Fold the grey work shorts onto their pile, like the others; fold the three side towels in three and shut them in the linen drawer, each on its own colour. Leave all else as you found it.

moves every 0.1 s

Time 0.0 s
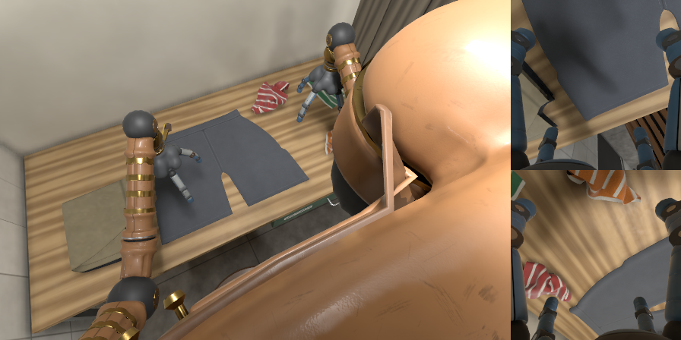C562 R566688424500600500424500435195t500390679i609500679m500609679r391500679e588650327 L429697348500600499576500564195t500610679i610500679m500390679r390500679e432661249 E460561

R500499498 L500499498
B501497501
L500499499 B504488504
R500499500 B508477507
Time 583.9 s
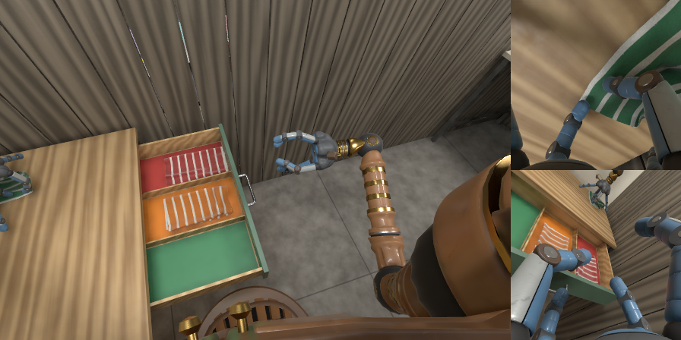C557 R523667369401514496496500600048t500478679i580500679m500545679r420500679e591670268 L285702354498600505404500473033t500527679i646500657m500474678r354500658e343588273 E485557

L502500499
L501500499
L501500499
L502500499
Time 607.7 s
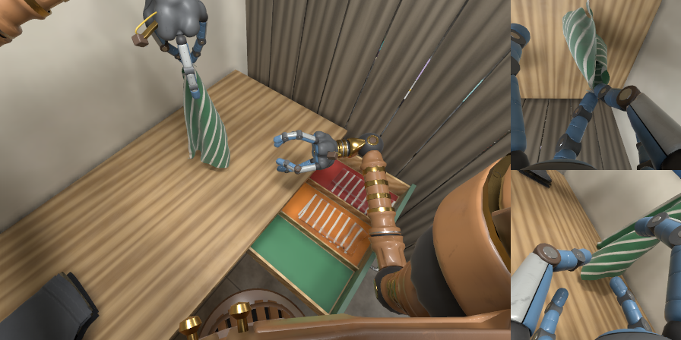C557 R523667369401514496496500600048t500478679i580500679m500545679r420500679e590670267 L459598400496596527403503476000t500510681i616500677m501491681r385500677e381554319 E485557

L521499503501504500500e516496510 B500500518
L520499503501504500500 B500500517
L520499503500503500500 B500500517
L520499502500503499500 B500500517
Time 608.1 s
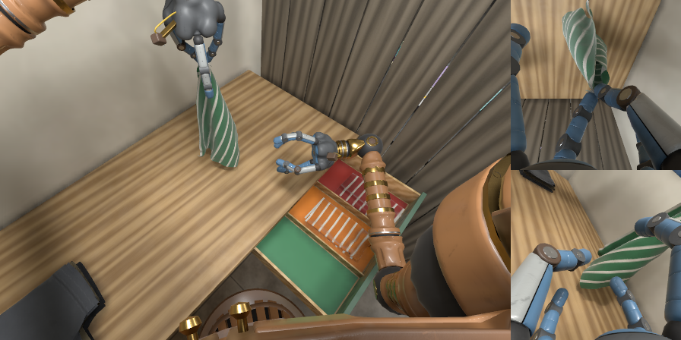C557 R523668369401514496496500600048t500478679i580500679m500545679r420500679e590670267 L468599402497596527402503482000t500510681i616500677m501491681r385500677e388554324 E485557

L519499502501503499500 B500500516
L518499502501503500500 B500500515
L517499501500503500500 B500500514
L516499500500503500500e514497506 B500500514
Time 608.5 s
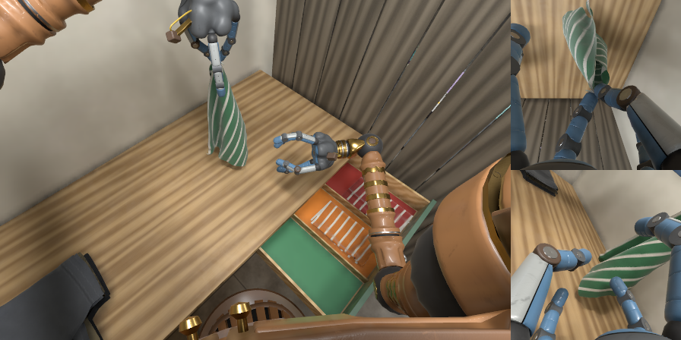C557 R523668369401514496496500600048t500478679i580500679m500545679r420500679e590670267 L477599404499596527401503486000t500510681i616500677m501491681r385500677e394554326 E485557

L516499500501503500500 B500500513
L515498500 B500500512
L513498500500502500500 B500500512
R499499498 L513499500500503500500 B500500512
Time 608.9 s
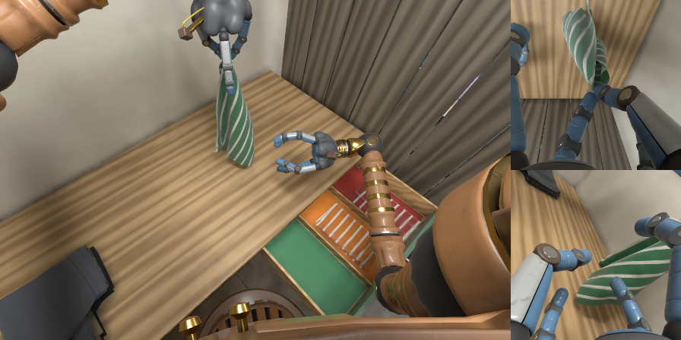C557 R523667369401514496496500600048t500478679i580500679m500545679r420500679e590670267 L484598404500596527401502490000t500510681i616500677m501491681r385500677e399552329 E485557

L512499500 B500500510
L511499500500502499500 B500500509
L511499499 B500500509
L509499499501501500500 B500500509
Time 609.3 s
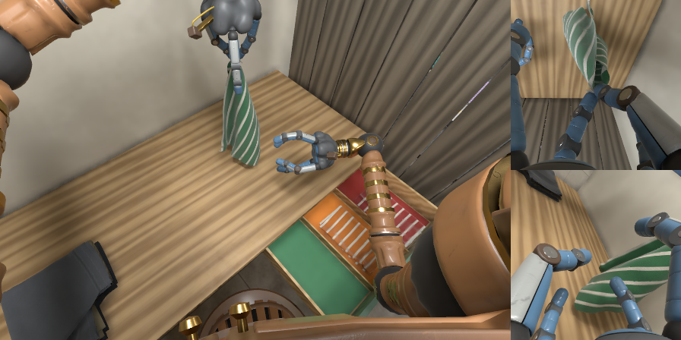C557 R523667369401514496496500600048t500478679i580500679m500545679r420500679e590670267 L489598405501596527400503493000t500510681i616500677m501491681r385500677e403553330 E485557

L508499499501502500500 B500500508
L508499498 B500500506
L507499498500501500500e507497502 B500500506
L505499499 B500500505
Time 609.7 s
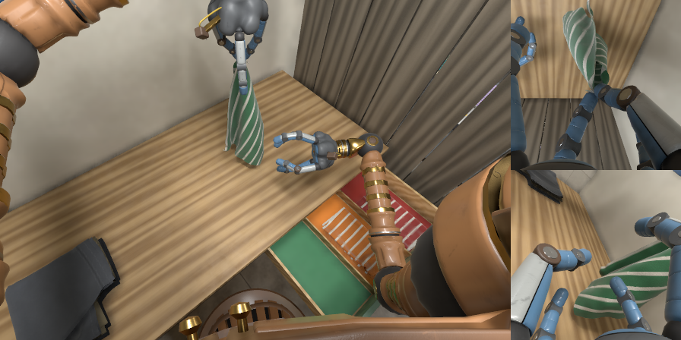C557 R523667369401514496496500600048t500478679i580500679m500545679r420500679e590670267 L493599405501596527400503495000t500510681i616500677m501491681r385500677e406552331 E485557

L504498499500501500500 B500500504
L504499498 B500500504
L503499498 B500500503
B500500502
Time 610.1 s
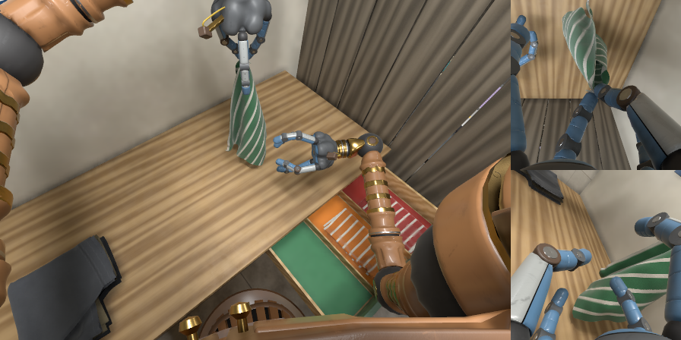C557 R523667369401514496496500600048t500478679i580500679m500545679r420500679e589670267 L495599405501596527400503496000t500510681i616500677m501491681r385500677e408552331 E485557

L501499498
L501498498500501500500
hold
L499499499
hold
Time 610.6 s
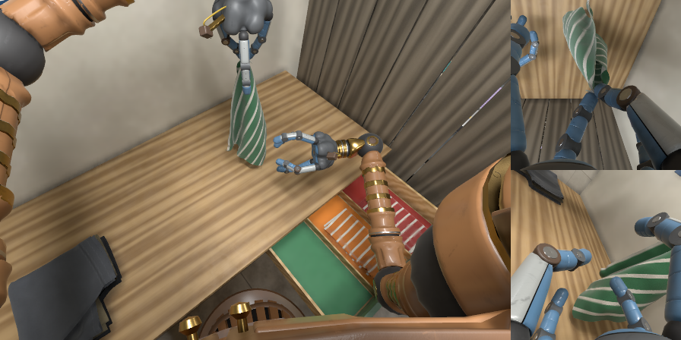C557 R523667369401514496496500600048t500478679i580500679m500545679r420500679e589670267 L495599405502596527400503497000t500510681i616500677m501491681r385500677e408552331 E485557

hold
hold
hold
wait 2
L498497496500498499500
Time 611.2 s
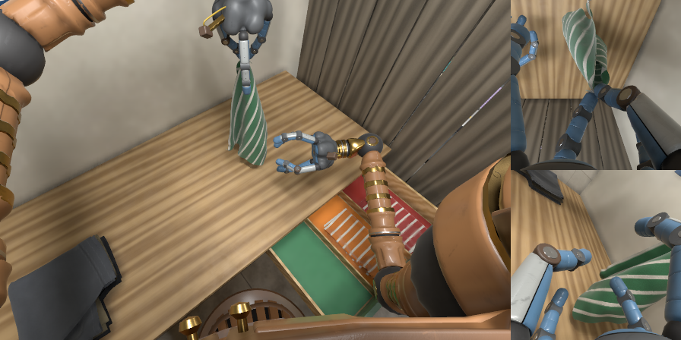C557 R523667369401514496496500600048t500478679i580500679m500545679r420500679e589670267 L495599405502596527400503497000t500510681i616500677m501491681r385500677e408552331 E485557

L496496494500495498500
L493494493499492497500
L491493491498490496500
L491494491498489496500
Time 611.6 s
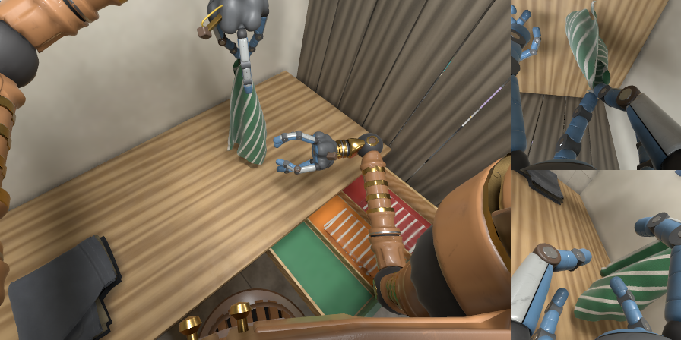C557 R523667369401514496496500600048t500478679i580500679m500545679r420500679e589670267 L493597403503597526401507485000t500510681i616500677m501491681r385500677e405552330 E485557

L492495492499488496500
L492494492499489496500
L492493491498489496500
L491493491498489496500e493498497
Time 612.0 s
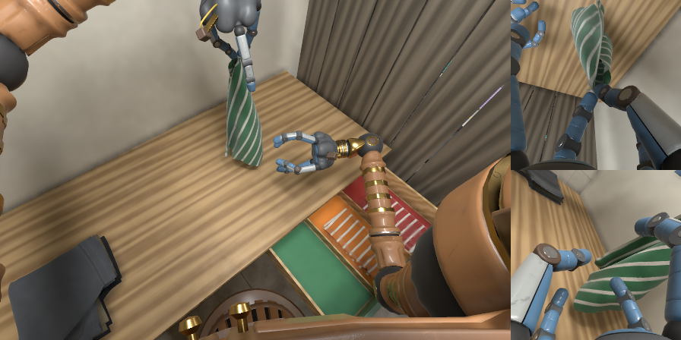C557 R523667369401514496496500600048t500478679i580500679m500545679r420500679e589670267 L490594400504597524406513467000t500510681i616500677m501491681r385500677e401553329 E485557

L491493492499489496500
L491493491499489496500
L491493491498489496500
L491493491498489496500
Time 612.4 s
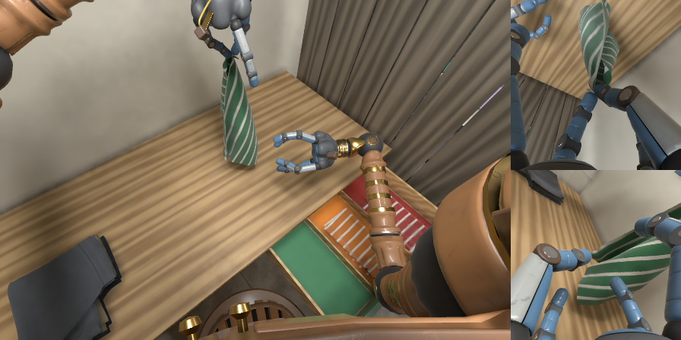C557 R523667369401514496496500600048t500478679i580500679m500545679r420500679e590670267 L486591397506597523414517451000t500510681i616500677m502491681r385500677e397552327 E485557

L492493492499489496500
L492494492499489496500
L492495491498489496500
L493494490498489496500
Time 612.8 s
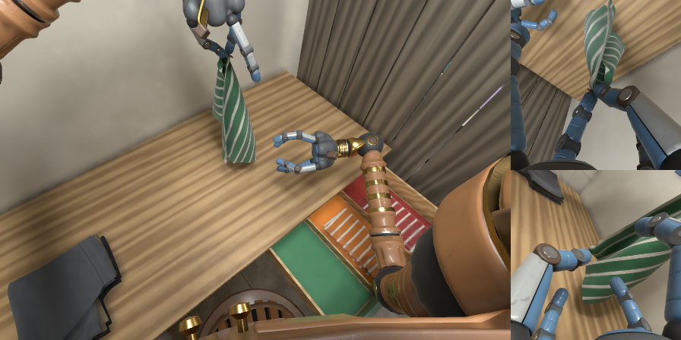C557 R523667369401514496496500600048t500478679i580500679m500545679r420500679e590670267 L483589393508597523426521437000t500510681i616500677m502491681r385500677e393553326 E485557

L493494490499489496500e492498496
L491494491499489496500e491499496
L491494492498489496500e491503496
L491496492498489496500
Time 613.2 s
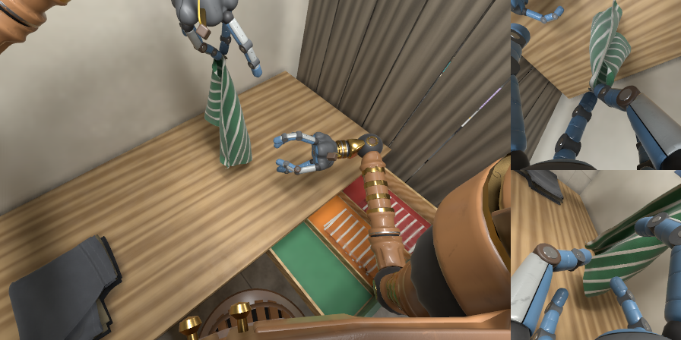C557 R523668369401514496496500600048t500478679i580500679m500545679r420500679e589670267 L480588390511597523439524424000t500510681i616500677m502491681r385500677e388554324 E485557

L491496492498489496500
L493495492498490496500
L493495492498490497500
L495497494
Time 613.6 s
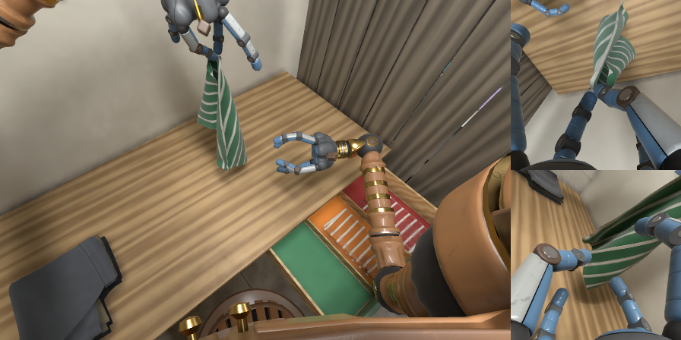C557 R523668369401514496496500600048t500478679i580500679m500545679r420500679e590670267 L477586387512597522454525415000t500510681i616500677m503491681r385500677e385556322 E485557

L498498497499498500500
hold
L499499499500500500500
hold
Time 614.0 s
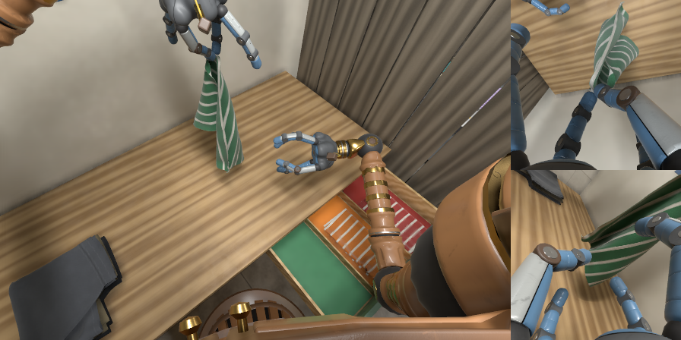C557 R523668369401514496496500600048t500478679i580500679m500545679r420500679e589670267 L476586387512597521456524414000t500510681i616500677m503491681r385500677e385555322 E485557

hold
L498499497
L497500496
L497500497
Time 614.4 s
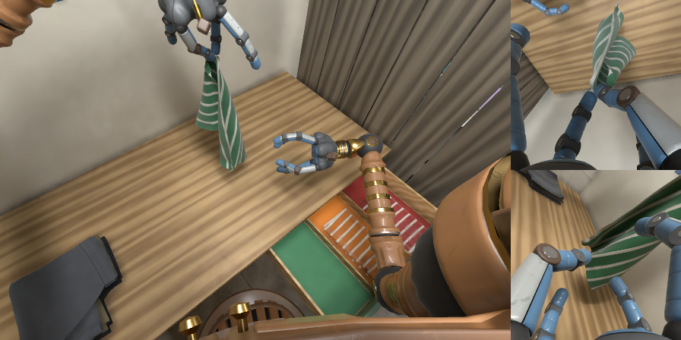C557 R523668369401514496496500600048t500478679i580500679m500545679r420500679e590670267 L476586387512597521456524414000t500510681i616500677m503491681r385500677e385556321 E485557

L498499498
hold
hold
hold
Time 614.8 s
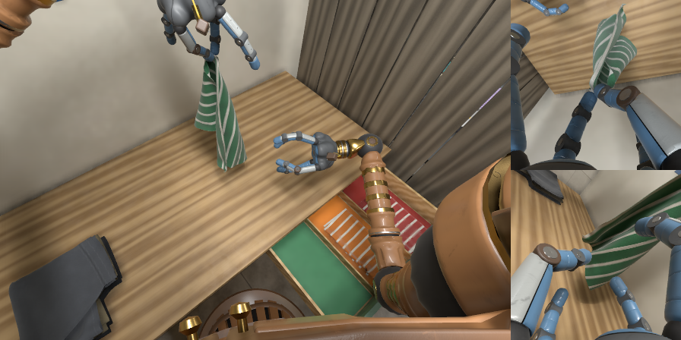C557 R523668369401514496496500600048t500478679i580500679m500545679r420500679e590670267 L476586386512597521456524414000t500510681i616500677m503491681r385500677e384556321 E485557

hold
L498496494500495498500
L496493491499490497500
L493493490498489497500e494498496
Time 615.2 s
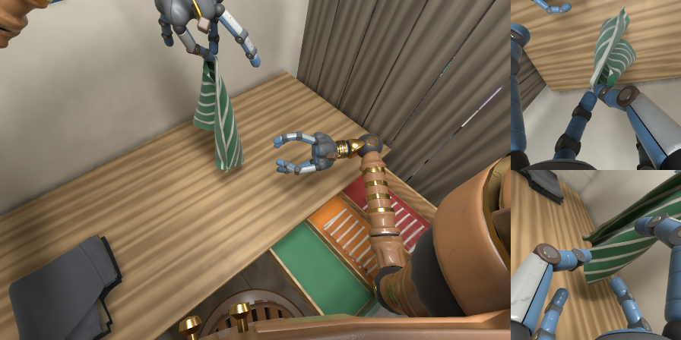C557 R523668369401514496496500600048t500478679i580500679m500545679r420500679e589670267 L475584385513597521463525410000t500510681i616500677m503491681r385500677e383556321 E485557

L492495490497489496500e492498495
L492496491497489496500e490492493
L492496491497489497500e489485491
L492497492497489497500e490490492
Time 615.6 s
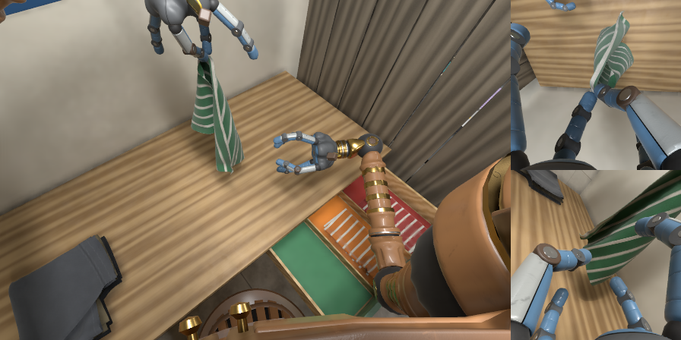C557 R523668369401514496496500600048t500478679i580500679m500545679r420500679e590670267 L472582381514597520481522404000t500510681i616500677m503491681r385500677e379551317 E485557

L492496493498489496500e492498494
L492496493498489496500e493501495
L493497492497489496500
L494496491497489497500
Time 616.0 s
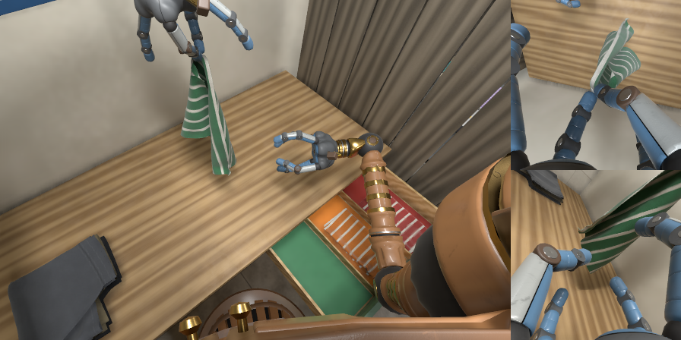C557 R523667369401514496496500600048t500478679i580500679m500545679r420500679e590670268 L469581379516597519499519402000t500510681i616500677m503491681r385500677e375550315 E485557

L493496492498489497500
L493495492498489497500
L493495492497490496500
L493495492497490496500
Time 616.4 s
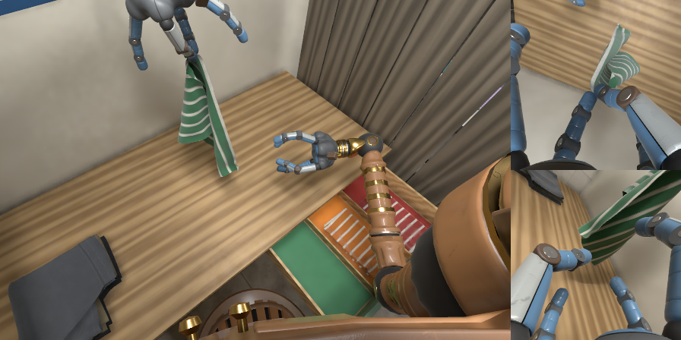C557 R523667369401514496496500600048t500478679i580500679m500545679r420500679e590670268 L466579376518597518517515403000t500510681i616500677m503491681r385500677e372550312 E485557

L493496492497489497500
L493496492498488497500
L493495492498489497500e492498493
L493496491497489497500
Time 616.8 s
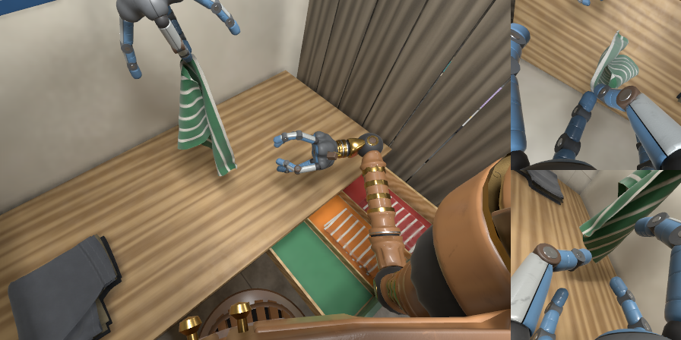C557 R523667369401514496496500600048t500478679i580500679m500545679r420500679e590670267 L464577373520596518535510407000t500510681i616500677m503491681r385500677e368550309 E485557

L494496491497489497500
L495496492498489496500
L494497492498489496500
L493497492497489497500
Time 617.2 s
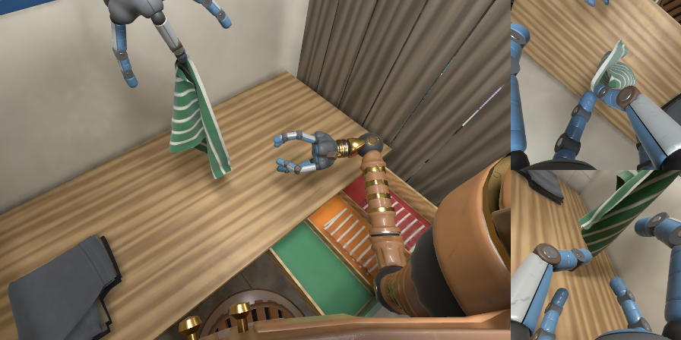C557 R523667369401514496496500600048t500478679i580500679m500545679r420500679e590670268 L461576370522596518551504414000t500510681i616500677m504491681r385500677e365550306 E485557

L494497492497490497500
L495498493498492497500
L496499494499494498500
hold
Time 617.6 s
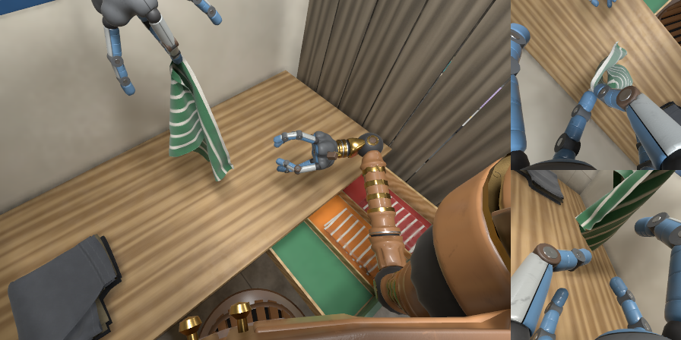C557 R523667369401514496496500600048t500478679i580500679m500545679r420500679e590670268 L459575367523596518562499421000t500510681i616500677m504491681r385500677e362551304 E485557

L499499498500499500500
hold
hold
hold
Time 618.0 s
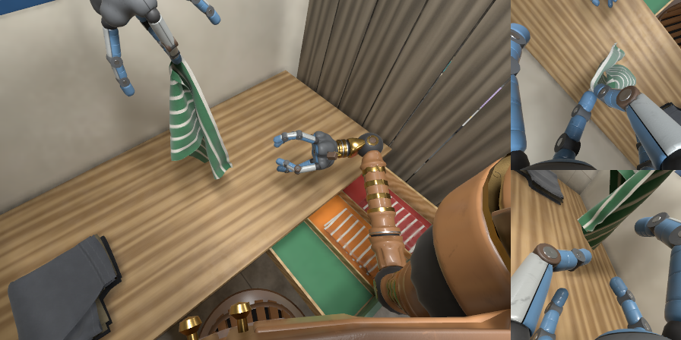C557 R523667369401514496496500600048t500478679i580500679m500545679r420500679e590670268 L459575367523596518563499422000t500510681i616500677m504491681r385500677e362551304 E485557

hold
L501499498
hold
hold
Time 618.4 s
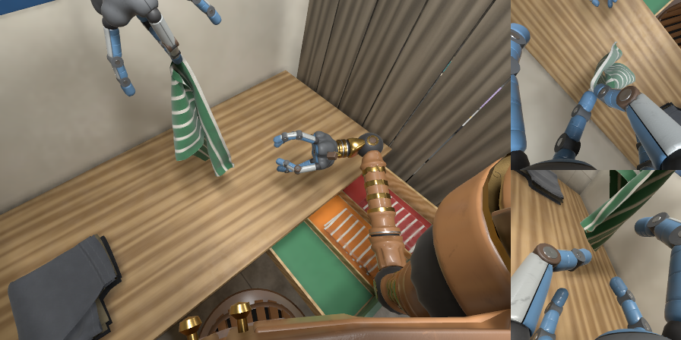C557 R523667369401514496496500600048t500478679i580500679m500545679r420500679e590670268 L459575367523596518563499422000t500510681i616500677m504491681r385500677e363551304 E485557

L500500498
hold
hold
hold
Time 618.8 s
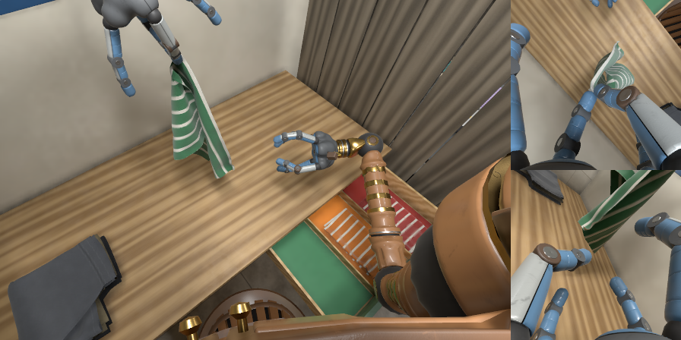C557 R523667369401514496496500600048t500478679i580500679m500545679r420500679e590670268 L459575367523596518563499422000t500510681i616500677m504491681r385500677e362551304 E485557

hold
hold
hold
hold
